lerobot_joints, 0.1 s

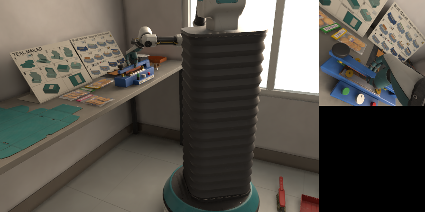R joints -9 26 105 -1 -69 48, 395 -417 882, 0 0 -100, 79 -61 0, 17, tips 15 30 124, 24 63 125, 6 63 125, -10 40 61, -21 40 55. Torso joints 459. Base. Camera 397 1229 1277, -9 -92 -38, -99 12 -5
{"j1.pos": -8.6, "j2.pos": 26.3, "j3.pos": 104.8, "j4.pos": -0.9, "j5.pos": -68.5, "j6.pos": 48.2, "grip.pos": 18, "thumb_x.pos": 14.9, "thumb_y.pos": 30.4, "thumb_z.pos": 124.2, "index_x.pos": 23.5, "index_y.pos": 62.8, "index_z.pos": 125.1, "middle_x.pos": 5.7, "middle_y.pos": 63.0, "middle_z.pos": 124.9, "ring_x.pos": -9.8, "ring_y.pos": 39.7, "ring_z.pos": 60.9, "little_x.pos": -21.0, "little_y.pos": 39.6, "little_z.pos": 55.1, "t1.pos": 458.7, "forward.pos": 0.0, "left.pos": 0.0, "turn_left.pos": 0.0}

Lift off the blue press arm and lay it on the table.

{"j1.pos": -8.7, "j2.pos": 28.4, "j3.pos": 108.4, "j4.pos": 0.8, "j5.pos": -72.1, "j6.pos": 48.9, "grip.pos": 3, "thumb_x.pos": 16.0, "thumb_y.pos": 42.8, "thumb_z.pos": 120.8, "index_x.pos": 22.7, "index_y.pos": 56.5, "index_z.pos": 123.4, "middle_x.pos": 5.4, "middle_y.pos": 56.4, "middle_z.pos": 122.1, "ring_x.pos": -9.8, "ring_y.pos": 40.3, "ring_z.pos": 58.3, "little_x.pos": -20.8, "little_y.pos": 39.5, "little_z.pos": 53.8, "t1.pos": 458.8, "forward.pos": 0.0, "left.pos": 0.1, "turn_left.pos": 0.0}
